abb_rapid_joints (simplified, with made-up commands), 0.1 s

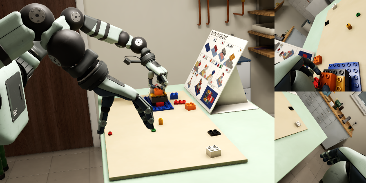R joints 158 69 53 103 77 -15 -68, 462 -372 214, 0 0 -100, 98 21 0, 81, tips 13 -10 103, 18 89 104, 3 89 105, -11 90 102. L joints 135 32 -11 74 -29 -38 -48, 580 363 82, -2 -3 -100, -78 62 -1, 16, tips 14 -19 91, 14 -58 92, 6 -37 52, -8 -37 48. Torso joints 602. Base. Camera 495 -1109 490, 0 96 -27, 100 -2 -8
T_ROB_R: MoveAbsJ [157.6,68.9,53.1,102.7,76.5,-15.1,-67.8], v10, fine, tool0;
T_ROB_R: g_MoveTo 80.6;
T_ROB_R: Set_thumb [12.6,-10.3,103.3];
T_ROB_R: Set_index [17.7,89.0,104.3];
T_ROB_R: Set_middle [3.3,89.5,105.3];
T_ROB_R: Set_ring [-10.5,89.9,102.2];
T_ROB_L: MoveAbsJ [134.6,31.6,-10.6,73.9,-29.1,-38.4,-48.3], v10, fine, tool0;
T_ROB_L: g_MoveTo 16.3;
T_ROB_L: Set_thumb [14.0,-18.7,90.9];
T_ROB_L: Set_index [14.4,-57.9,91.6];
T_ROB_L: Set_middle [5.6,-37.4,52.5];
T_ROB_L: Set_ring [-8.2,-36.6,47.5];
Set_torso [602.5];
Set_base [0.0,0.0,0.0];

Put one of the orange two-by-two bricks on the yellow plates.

T_ROB_R: MoveAbsJ [157.2,68.4,53.0,102.2,76.2,-15.2,-67.8], v20, fine, tool0;
T_ROB_L: MoveAbsJ [132.8,31.8,-10.1,73.5,-29.1,-37.8,-48.6], v80, fine, tool0;
T_ROB_L: g_MoveTo 1.1;
T_ROB_L: Set_thumb [15.1,-30.9,87.1];
T_ROB_L: Set_index [16.3,-46.1,87.1];
T_ROB_L: Set_middle [5.5,-37.4,52.4];
Set_base [0.1,-0.1,0.0];
